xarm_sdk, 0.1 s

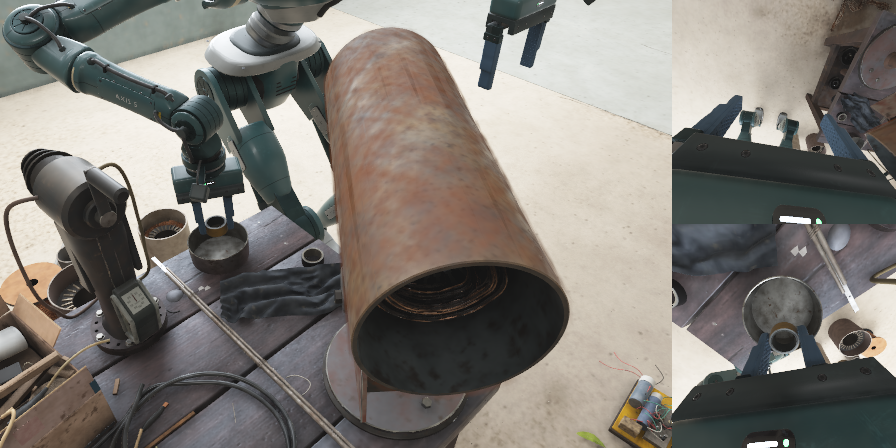R 273 -416 60, 0 0 -100, -42 -91 0, 38. L 547 -11 323, 0 0 -100, 0 -100 0, 110. Camera 920 -744 668, -54 53 -66, 69 73 2
right.set_servo_cartesian([272.8, -415.8, 59.9, 179.9, 0.0, -25.0])
right.set_gripper_position(293)
left.set_servo_cartesian([546.9, -10.8, 323.5, 180.0, 0.0, 0.0])
left.set_gripper_position(850)

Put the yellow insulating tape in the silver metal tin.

right.set_servo_cartesian([272.1, -415.8, 57.8, 179.9, 0.0, -25.0])
right.set_gripper_position(256)
